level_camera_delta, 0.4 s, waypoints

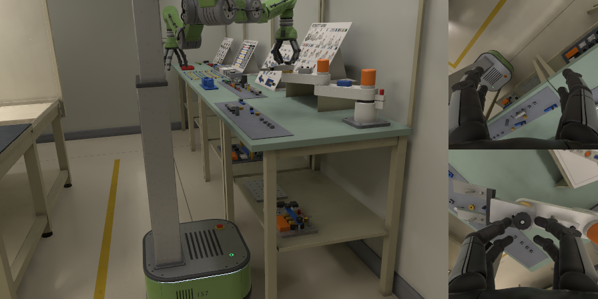R 271 174 1813, 0 100 0, 88 0 -47, 37, tips 18 -27 147, 18 27 147, -18 26 146, -18 -27 146. L -266 204 2098, 0 100 0, 52 0 85, 126, tips 18 74 147, 18 -74 147, -18 -74 147, -18 74 147. Base. Camera 1196, -1 30 95, 100 4 0

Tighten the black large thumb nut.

R500500500500500500487t500505500i500491500m500492501r500508500 L500500500 B500500500
